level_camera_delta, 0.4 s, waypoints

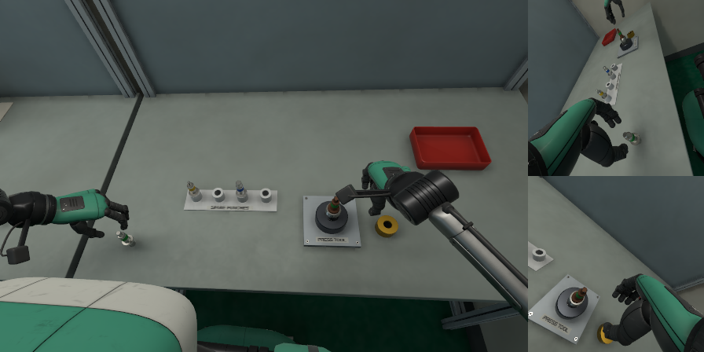R 187 570 299, 0 100 0, 5 0 100, 47, tips 15 16 124, 21 79 125, 4 78 125, -12 80 122, -28 81 109. L -404 616 266, 0 100 0, -88 0 -47, 37, tips 15 -21 124, 24 -73 125, 6 -73 125, -10 -40 66, -21 -39 60. Camera 725, -6 84 54, 100 7 0

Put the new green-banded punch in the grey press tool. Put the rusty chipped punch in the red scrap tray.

R438503512500500500497t500500501i500498500m500498500r500495500l500498500 L501538498500500500490t500489498i500505499m500505499r500500499l500500499
